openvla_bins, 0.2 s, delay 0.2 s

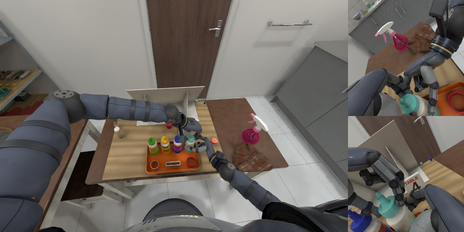R 91 142 679, -87 -4 49, 37 -71 59, 38, tips 15 18 124, 24 70 125, 7 71 125, -10 43 56, -22 42 51. L 89 109 639, -1 64 77, -97 19 -17, 27, tips 15 -23 125, 25 -65 126, 6 -64 125, -10 -42 56, -22 -42 51. Base. Camera 702, 0 -64 -77

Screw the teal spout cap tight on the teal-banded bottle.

128 128 128 128 128 128 62 128 128 128 128 128 128 128 128 128 128 128 128 128 128 128 128 128 128 128 157 164 34 127 131 130 128 127 128 128 126 129 128 128 128 128 128 128 128 128 128
